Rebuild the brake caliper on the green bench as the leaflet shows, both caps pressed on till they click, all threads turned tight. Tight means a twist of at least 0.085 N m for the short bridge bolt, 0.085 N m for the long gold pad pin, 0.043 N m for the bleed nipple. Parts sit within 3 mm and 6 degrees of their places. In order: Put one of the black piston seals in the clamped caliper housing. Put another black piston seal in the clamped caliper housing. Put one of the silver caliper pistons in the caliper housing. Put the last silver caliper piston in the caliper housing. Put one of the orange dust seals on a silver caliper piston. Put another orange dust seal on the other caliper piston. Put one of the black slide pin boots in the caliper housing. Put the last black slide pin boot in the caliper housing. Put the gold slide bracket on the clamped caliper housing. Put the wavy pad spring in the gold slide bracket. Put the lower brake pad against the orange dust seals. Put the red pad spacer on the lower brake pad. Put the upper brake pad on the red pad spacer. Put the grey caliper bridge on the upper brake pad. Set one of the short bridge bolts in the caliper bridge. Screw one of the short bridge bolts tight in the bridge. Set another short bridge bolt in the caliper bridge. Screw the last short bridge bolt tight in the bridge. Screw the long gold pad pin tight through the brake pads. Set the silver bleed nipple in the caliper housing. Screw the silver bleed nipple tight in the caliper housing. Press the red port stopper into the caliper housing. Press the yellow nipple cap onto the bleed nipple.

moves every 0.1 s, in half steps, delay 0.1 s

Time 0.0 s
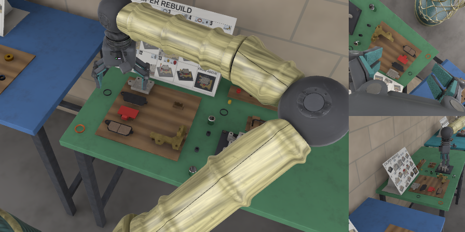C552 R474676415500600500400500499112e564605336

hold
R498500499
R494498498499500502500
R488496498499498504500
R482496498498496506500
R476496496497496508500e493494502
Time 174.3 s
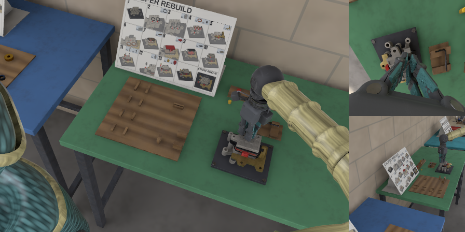C552 R572718407500600500578500563008e598631294

hold
R500500500501502498510
R500500500501502498509
R500500500500500500500
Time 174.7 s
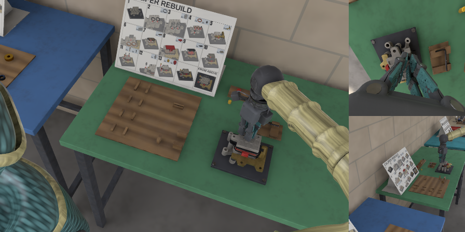C552 R573718407501600500578500562018e598631294

hold
R497494501
R497482501
R511474510
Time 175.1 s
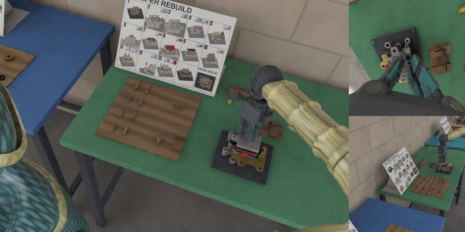C552 R572716408500600500578500562017e598631293

R540476530
R569490553
R587508569500498500500
R595522576
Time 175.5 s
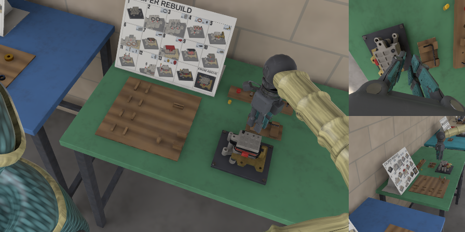C552 R586714418500600500578501563017e597631301

R599524577
R599526577503498499500
R600526578
R599526575501498498500
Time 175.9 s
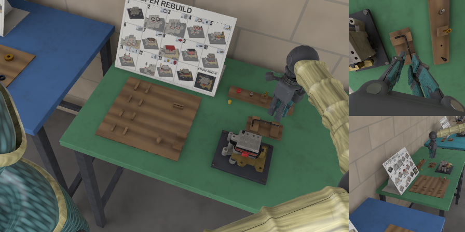C552 R607720434499600500577501564017e595637317

R594524572501496496500
R580520563
R560514548
R537508529
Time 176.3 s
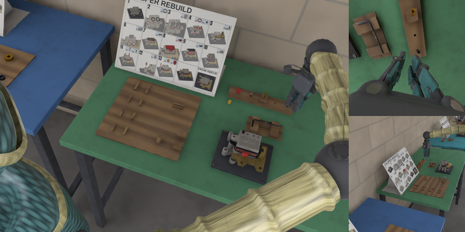C552 R624724446499600500576501565017e593643331

R515504513
R503500503
hold
hold
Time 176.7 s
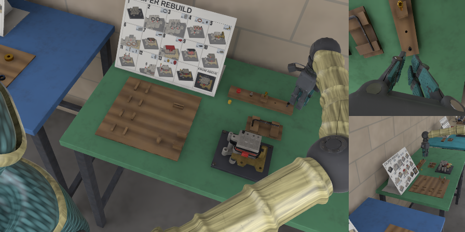C552 R627725449500600500576500565017e591646336

hold
hold
R501498498
hold
hold
